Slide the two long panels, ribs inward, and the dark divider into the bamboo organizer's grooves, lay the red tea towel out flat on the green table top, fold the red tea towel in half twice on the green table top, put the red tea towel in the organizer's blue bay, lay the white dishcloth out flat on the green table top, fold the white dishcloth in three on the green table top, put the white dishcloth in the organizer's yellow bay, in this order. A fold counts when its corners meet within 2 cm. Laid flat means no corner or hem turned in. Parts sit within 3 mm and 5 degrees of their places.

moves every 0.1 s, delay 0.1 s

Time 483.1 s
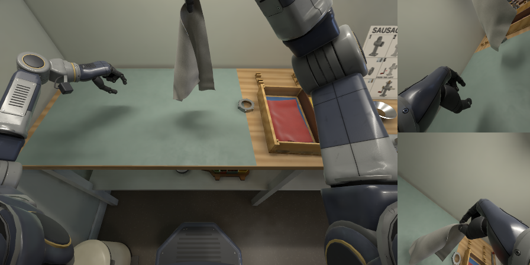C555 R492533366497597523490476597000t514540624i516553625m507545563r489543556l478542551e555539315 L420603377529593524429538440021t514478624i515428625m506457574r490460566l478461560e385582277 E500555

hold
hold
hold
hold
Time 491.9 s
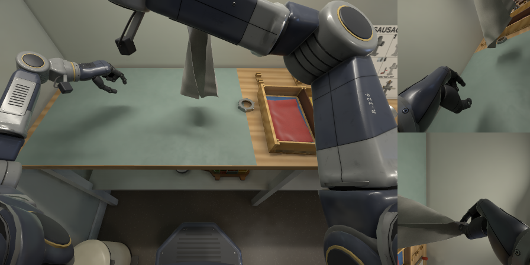C555 R493539365569553549446491584000t514540624i516553625m507545563r489543556l478542551e548531313 L420603377529593524429538440021t514478624i515428625m506457574r490460566l478461560e385582277 E500555

R502503499502498491500e499496498
R502502499501498493500
R502501499501499495500
R501501499501499497500
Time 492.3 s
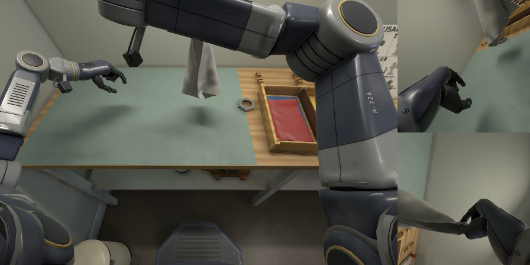C555 R494539365573544552444496583000t514540624i516553625m507545563r489543556l478542551e547529312 L420602377529593524429538440021t514478624i515428625m506457574r490460566l478461560e385582277 E500555

R501501498500499498500
hold
hold
hold
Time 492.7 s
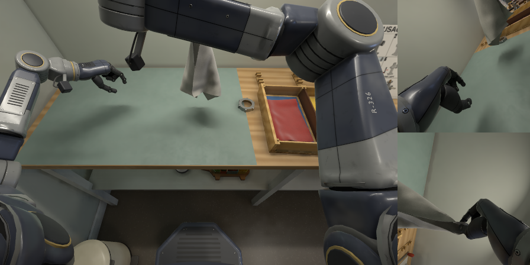C555 R494539365574543553443497582000t514540624i516553625m507545563r489543556l478542551e547529312 L420602377529593524429538440021t514478624i515428625m506457574r490460566l478461560e385582277 E500555

hold
hold
hold
hold
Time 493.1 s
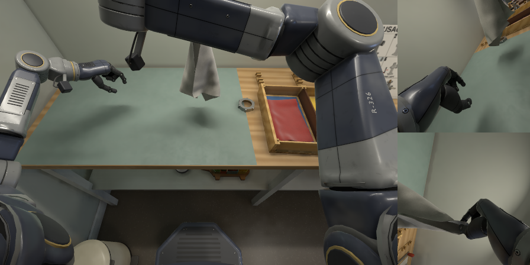C555 R494539365573543553443497582000t514540624i516553625m507545563r489543556l478542551e547529312 L420602377529593524429538440021t514478624i515428625m506457574r490460566l478461560e385582277 E500555

hold
hold
hold
hold
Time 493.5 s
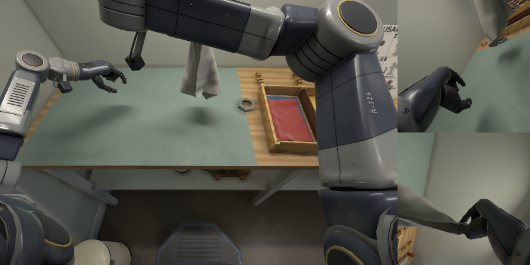C555 R494539365573543553443497582000t514540624i516553625m507545563r489543556l478542551e547529312 L420602377529593524429538440021t514478624i515428625m506457574r490460566l478461560e385582277 E500555

hold
hold
hold
hold
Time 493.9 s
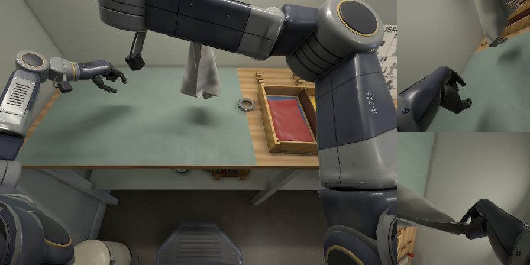C555 R494539365573543553443497582000t514540624i516553625m507545563r489543556l478542551e547529312 L420602377529593524429538440021t514478624i515428625m506457574r490460566l478461560e385582277 E500555

hold
hold
hold
hold
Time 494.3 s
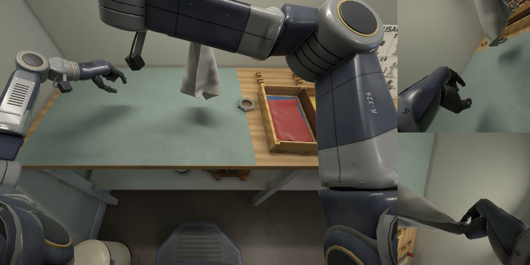C555 R494539365573543553443497582000t514540624i516553625m507545563r489543556l478542551e547529312 L420602377529593524429538440021t514478624i515428625m506457574r490460566l478461560e385582277 E500555

hold
hold
hold
hold
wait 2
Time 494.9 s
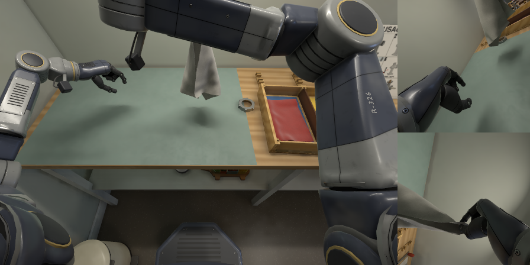C555 R494539365573543553443497582000t514540624i516553625m507545563r489543556l478542551e547529312 L420602377529593524429538440021t514478624i515428625m506457574r490460566l478461560e385582277 E500555

hold
hold
hold
hold
